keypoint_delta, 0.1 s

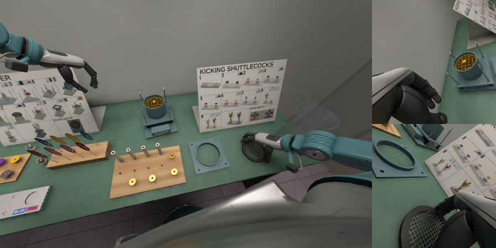R 311 521 247, -1 100 1, -59 -2 81, 96, tips 15 -17 121, 21 109 123, 4 109 124. L -358 280 384, 0 100 0, -57 0 -82, 19, tips 15 -30 125, 21 -64 126, 4 -64 125. Base. Head -19 53. Camera 533, 0 80 60, 100 0 0

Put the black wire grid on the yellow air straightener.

R500500500498500503503501496t500505502i500494502m500494501 L500500500497500496503500504t500500500i500500500m500500500 B500500500 E501500
